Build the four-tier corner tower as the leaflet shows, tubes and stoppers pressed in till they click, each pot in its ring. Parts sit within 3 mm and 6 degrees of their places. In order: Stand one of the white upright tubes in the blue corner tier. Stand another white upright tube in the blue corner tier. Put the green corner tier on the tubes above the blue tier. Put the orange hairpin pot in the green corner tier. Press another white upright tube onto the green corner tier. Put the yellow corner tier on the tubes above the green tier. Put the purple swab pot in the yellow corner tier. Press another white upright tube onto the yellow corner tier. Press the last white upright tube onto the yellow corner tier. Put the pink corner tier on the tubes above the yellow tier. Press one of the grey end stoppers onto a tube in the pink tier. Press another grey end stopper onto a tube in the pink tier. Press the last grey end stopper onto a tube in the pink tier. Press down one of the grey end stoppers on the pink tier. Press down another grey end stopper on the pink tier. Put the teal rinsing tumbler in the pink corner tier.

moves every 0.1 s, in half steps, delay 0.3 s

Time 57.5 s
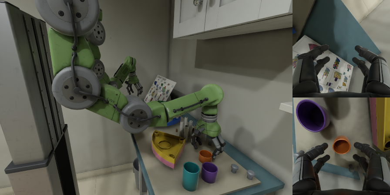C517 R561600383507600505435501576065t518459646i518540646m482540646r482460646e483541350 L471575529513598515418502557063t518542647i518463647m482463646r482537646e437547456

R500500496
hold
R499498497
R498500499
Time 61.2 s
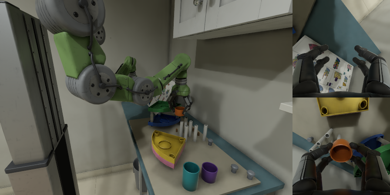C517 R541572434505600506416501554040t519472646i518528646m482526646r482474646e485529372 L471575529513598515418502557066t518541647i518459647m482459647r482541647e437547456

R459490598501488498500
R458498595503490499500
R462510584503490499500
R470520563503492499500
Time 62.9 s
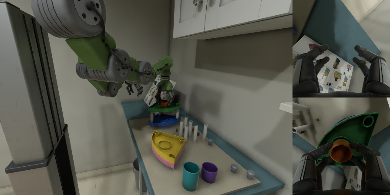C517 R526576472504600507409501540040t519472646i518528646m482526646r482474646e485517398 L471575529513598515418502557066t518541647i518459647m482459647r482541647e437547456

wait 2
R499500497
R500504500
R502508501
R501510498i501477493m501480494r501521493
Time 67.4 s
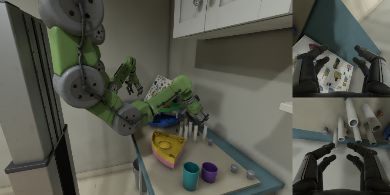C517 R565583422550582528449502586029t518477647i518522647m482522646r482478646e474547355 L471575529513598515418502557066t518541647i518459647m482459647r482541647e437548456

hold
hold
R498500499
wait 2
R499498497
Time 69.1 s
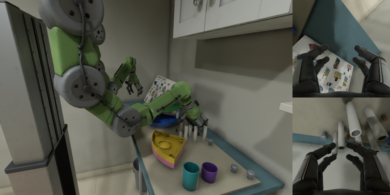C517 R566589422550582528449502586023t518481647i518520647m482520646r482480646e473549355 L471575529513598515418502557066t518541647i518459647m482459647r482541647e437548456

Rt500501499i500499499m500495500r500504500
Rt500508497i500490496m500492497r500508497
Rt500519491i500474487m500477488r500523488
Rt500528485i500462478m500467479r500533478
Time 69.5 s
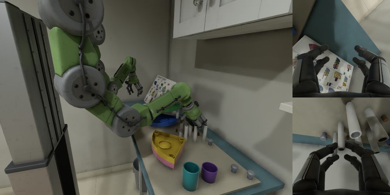C517 R566590422550582528449502586014t518486647i518516647m482514646r482487647e473549355 L471575529513598515418502557066t518541647i518459647m482459647r482541647e437548456

Rt500522488i500469483m500476485r500525485
R494496493t500510495i500484492m500483491r500517491
R492486493t500509496i500488494m500486493r500515493
R492474493t500508496i500488494m500487494r500514493
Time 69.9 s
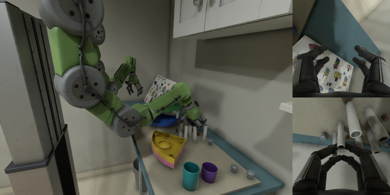C517 R566590422550582528449502586000t518496643i518504643m482505643r482495643e473549355 L471575529513598515418502557066t518541647i518459647m482459647r482541647e437548456

R491454495500498500500t500507497i500490495m500489495r500512495
R489438496500496500500t500503498i500494497m500493497r500508497
R478426507500492500500t501500500i500499500m500497499r500504499
R464420527500488500500t501494503i500506504m500505503r500495503
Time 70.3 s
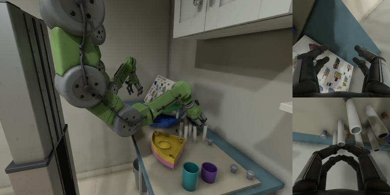C517 R566587422550582528449502586000t518496644i518504643m482506643r482495643e473548355 L471575529513598515418502557066t518541647i518459647m482459647r482541647e437548456

R501502498500500500500t500495502i500506503
Ri500504502
hold
hold
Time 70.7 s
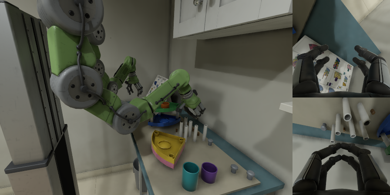C517 R561573424549582531444502583000t519493645i518506645m482507645r482494645e473546356 L471575528513598515418502557066t518541647i518459647m482459647r482541647e437548456

hold
hold
hold
R499500497
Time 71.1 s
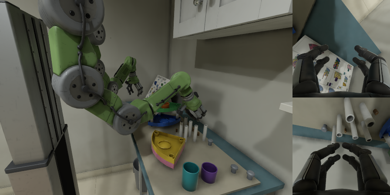C517 R564578422549582529446502584005t518489647i518510647m482510647r482490647e473547355 L471575529513598515418502557066t518541647i518459647m482459647r482541647e437548456

Ri500501500r500499500
R502506494500502500500t500494500i500507500m500506500r500494500
R505514493500504500500t500488500i500512500m500512500r500488500
R505520493500506500500
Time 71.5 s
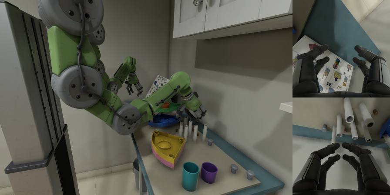C517 R564578422549582529446502584005t518489647i518510647m482510647r482490647e473547355 L471575529513598515418502557066t518541647i518459647m482459647r482541647e437548456

R502520494
R500516496
R500510496
R500504496
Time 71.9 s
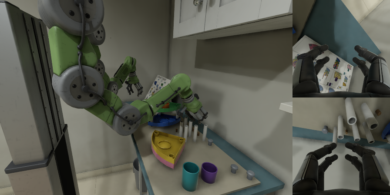C517 R565581422550582528449502586026t518478647i518521647m482521647r482480647e473548355 L471575529513598515418502557066t518541647i518459647m482459647r482541647e437548456

hold
hold
R498500499
R498510499
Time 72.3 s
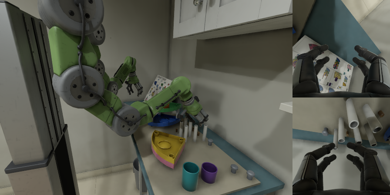C517 R565584421550582528449502586029t518477647i518522647m482522647r482478647e473548355 L471575529513598515418502557066t518541647i518459647m482459647r482541647e437548456

R497520501
R498524499
R499522497t500503500i500497500m500497500r500503500
R499516497t500508500i500495500m500495500r500506500
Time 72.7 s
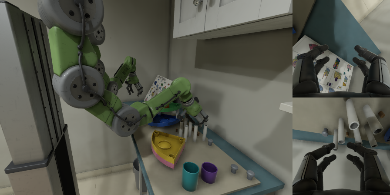C517 R565586422550582528449502586029t518477647i518522647m482522647r482478647e473548355 L471575529513598515418502557066t518541647i518459647m482459647r482541647e437548456

R498510499t500505500i500495500m500495500
Rt500505500i500495500m500495500r500506500
R497500497t500504500i500495500m500495500r500505500
Rt500502500i500498500m500498500r500501500
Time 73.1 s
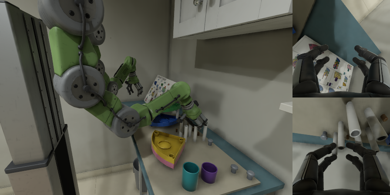C517 R565590422550582528449502586019t518483647i518518647m482519647r482482647e473549355 L471575529513598515418502557066t518541647i518459647m482459647r482541647e437548456

Rt500513495i500481492m500482492r500519492
Rt500522488i500468482m500469483r500531482
Rt500516492i500476488m500480490r500521489
Rt500512494i500482492m500490495r500510494
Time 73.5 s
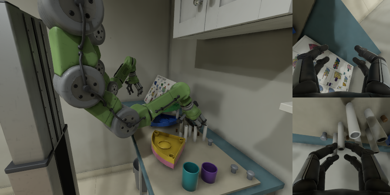C517 R565590422550582528449502586012t518486647i518515646m482512645r482489646e472549354 L471575529513598515418502557066t518541647i518459647m482459647r482541647e437548456

Rt500511495i500483493m500491496r500510495
hold
hold
Rt500506498i500491497m500495498r500506498
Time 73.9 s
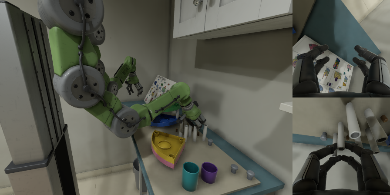C517 R565590422550582528449502586009t518488646i518513645m482506643r482495643e472549354 L471575529513598515418502557066t518541647i518459647m482459647r482541647e437548456

Rt500499500i500499500m500499500r500501500
Ri500501500m500501500r500499500
Rt500499500i500501500m500501500r500499500
Rt500499499i500502499m500502499r500498499
Rt500498500i500502500m500503500r500497500
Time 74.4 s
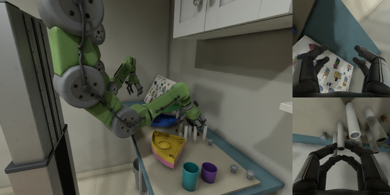C517 R565590422550582528449502586012t518486646i518514646m482507643r482494644e472549354 L471575529513598515418502557066t518541647i518459647m482459647r482541647e437548456

Rt500497500i500503500m500503500r500497500
Rm500506501r500493501
Rt500497500i500503500m500507502r500492502
Rm500507502r500492502
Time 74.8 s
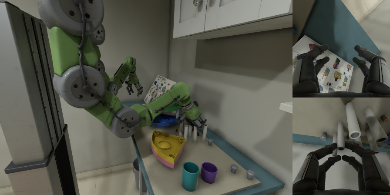C517 R565590422550582528449502586016t518484646i518516646m482509643r482491643e472549354 L471575529513598515418502557066t518541647i518459647m482459647r482541647e437548456

Rm500506502r500494502
R497500497t500499501i500501501m500504502
Rt500503501i500496501m500498502r500503501
Rm500497501
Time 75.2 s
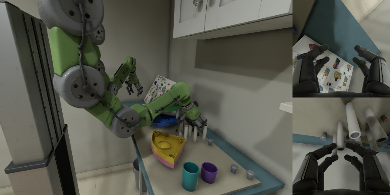C517 R565590422550582528449502586022t518481646i518519646m482517645r482482646e472549354 L471575529513598515418502557066t518541647i518459647m482459647r482541647e437548456

Rt500505500i500495500m500495500
Rt500502499i500498499m500497499
Rt500509496i500486494m500486494r500512495
Rt500516493i500476489m500477489r500523489
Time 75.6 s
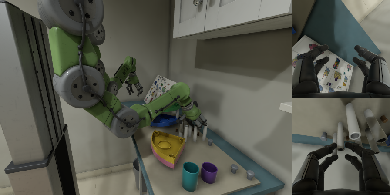C517 R565590422550582528449502586017t518483647i518516647m482516647r482484647e472549354 L471575529513598515418502557066t518541647i518459647m482459647r482541647e437548456

Rt500518492i500474487m500476488r500524488
Rt500518492i500475488
Rt501515494i500480491m500487494r500513494
Rm500488494
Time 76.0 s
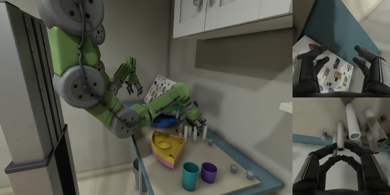C517 R565590422550582528449502586010t518486646i518513645m482505642r482494643e472549354 L471575529513598515418502557066t518541647i518459647m482459647r482541647e437548456

hold
Rt500514494m500488494
hold
R500496496t500513494i500481491m500489495r500511494
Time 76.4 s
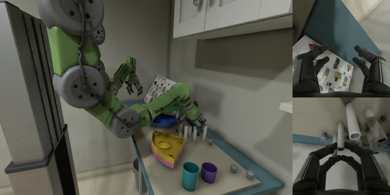C517 R565590422550582528449502586010t519487646i518513646m482505643r482494643e472549354 L471575529513598515418502557066t518541647i518459647m482459647r482541647e437548456

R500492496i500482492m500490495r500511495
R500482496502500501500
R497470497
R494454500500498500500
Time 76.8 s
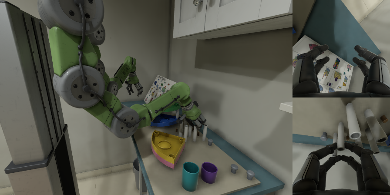C517 R565590421550582528449502586010t519487646i518513646m482505643r482494643e472549354 L471575529513598515418502557066t518541647i518459647m482459647r482541647e437548456

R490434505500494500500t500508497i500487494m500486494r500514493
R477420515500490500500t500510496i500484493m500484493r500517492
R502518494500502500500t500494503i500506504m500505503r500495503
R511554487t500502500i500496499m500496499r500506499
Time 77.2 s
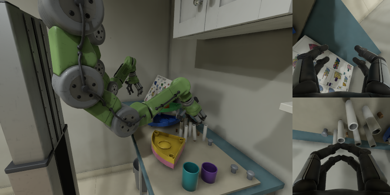C517 R564581422550582529447502585000t519493643i518505643m482505643r482494643e473548355 L471575529513598515418502557066t518541647i518459647m482459647r482541647e437548456

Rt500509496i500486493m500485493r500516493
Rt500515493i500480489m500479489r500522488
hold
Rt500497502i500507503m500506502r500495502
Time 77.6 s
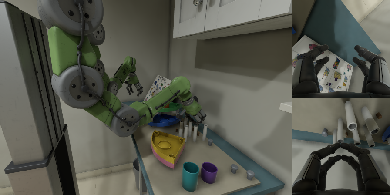C517 R564583422550582529448502585000t519492645i518505644m482506644r482493645e473548354 L471575529513598515418502557066t518541647i518459647m482459647r482541647e437548456

hold
Rm500505502
hold
hold
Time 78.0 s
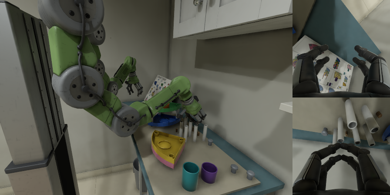C517 R564583422550582529448502585000t519492646i518506645m482507645r482493645e473548354 L471575529513598515418502557066t518541647i518459647m482459647r482541647e437548456

hold
hold
hold
hold
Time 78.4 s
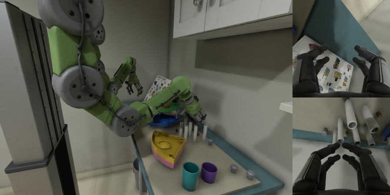C517 R564583422550582529448502585004t519490646i518510646m482510646r482490646e473548355 L471575529513598515418502557066t518541647i518459647m482459647r482541647e437548456

R501500498500502500500t500495500i500504500m500504500r500496500
R503500499t500490500i500510500m500510500r500490500
R503502499t500488500i500511500m500512500r500488500
R501502496i500509500
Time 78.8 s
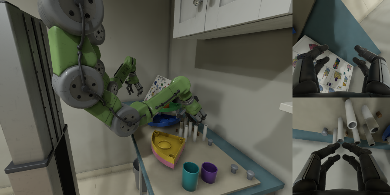C517 R564583422550582529448502586004t519490646i518510646m482510646r482490646e473548354 L471575529513598515418502557066t518541647i518459647m482459647r482541647e437548456

R500502496
hold
hold
hold
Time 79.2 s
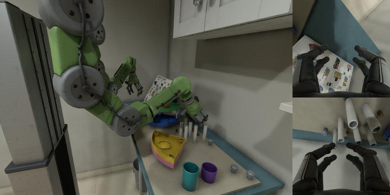C517 R565583422550582528449502586027t519478647i518521646m482522646r482478646e473548355 L471575529513598515418502557066t518541647i518459647m482459647r482541647e437548456

R496512499
R494522498
R494526498
R497522497t500503500i500498500m500498500r500502500
R499516497t500508500i500492500m500492500r500508500
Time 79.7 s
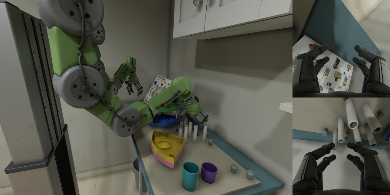C517 R565585422550582528449502586029t519477647i518523646m482523646r482477646e473549355 L471575529513598515418502557066t518541647i518459647m482459647r482541647e437548456

R500510496t500503499i500496499m500496499r500504499
R500504496t500514495i500479492m500480492r500520492
Rt500503500i500497500m500497500r500503500
Rt500497501i500504502m500499502r500501502
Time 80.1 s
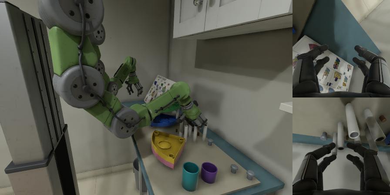C517 R564590422550582528449502586021t519482647i518519647m482519646r482481646e472549354 L471575529513598515418502557066t518541647i518459647m482459647r482541647e437548456

Rm500503504r500497504
Rm500499502r500501502
Rt500515495i500480492m500483492r500517492
Rt500502500i500497500m500498500r500502500
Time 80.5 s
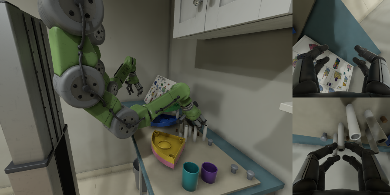C517 R565590421550582528449502586016t519484646i518516646m482512645r482488645e472549354 L471575529513598515418502557066t518541647i518459647m482459647r482541647e437548456

Rm500500501r500500501
Rt500511495i500481492m500484493r500516493
Rt500525486i500464478m500466477r500534477
Rt500531482i500458470m500461469r500539469
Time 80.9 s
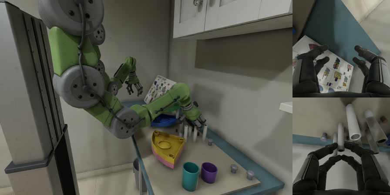C517 R565590421550582528449502586013t519485646i518514646m482506644r482494644e472549354 L471575529513598515418502557066t518541647i518459647m482459647r482541647e437548456

Rt500529483i500461472m500463471r500536471
Ri500461473r500537472
Ri500460473
Rt499528484
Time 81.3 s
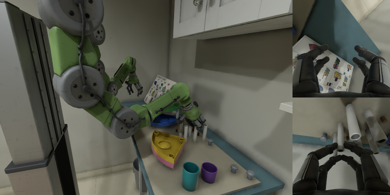C517 R565590421550582528449502586010t519486645i518512645m482505644r482495644e472549354 L471575529513598515418502557066t518541647i518459647m482459647r482541647e437548456

hold
hold
R499494497
R498490499
